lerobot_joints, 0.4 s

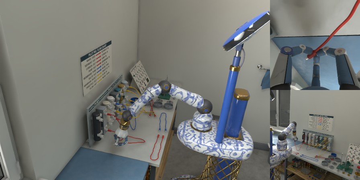R joints -12 58 26 74 -35 39 -93, 625 292 95, 23 12 -96, -78 62 -11, 8, tips 0 -15 132, 7 8 130, -5 8 131. Torso joints 594. Base. Camera 175 1534 1158, 23 -87 -43, -96 -27 2
{"j1.pos": -12.3, "j2.pos": 58.2, "j3.pos": 26.2, "j4.pos": 74.4, "j5.pos": -34.7, "j6.pos": 39.2, "j7.pos": -93.4, "grip.pos": 5, "thumb_x.pos": 0.0, "thumb_y.pos": -15.4, "thumb_z.pos": 132.1, "index_x.pos": 6.9, "index_y.pos": 7.9, "index_z.pos": 130.4, "middle_x.pos": -5.1, "middle_y.pos": 8.1, "middle_z.pos": 130.7, "t1.pos": 593.6, "forward.pos": 0.0, "left.pos": 0.0, "turn_left.pos": 0.0}

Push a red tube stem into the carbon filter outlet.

{"j1.pos": -26.8, "j2.pos": 54.0, "j3.pos": -1.8, "j4.pos": 82.1, "j5.pos": -36.9, "j6.pos": 19.7, "j7.pos": -45.0, "grip.pos": 12, "thumb_x.pos": 0.0, "thumb_y.pos": 9.4, "thumb_z.pos": 112.2, "index_x.pos": -18.0, "index_y.pos": -10.0, "index_z.pos": 101.3, "middle_x.pos": 17.9, "middle_y.pos": -9.9, "middle_z.pos": 100.6, "t1.pos": 593.4, "forward.pos": 0.0, "left.pos": -0.1, "turn_left.pos": 0.0}
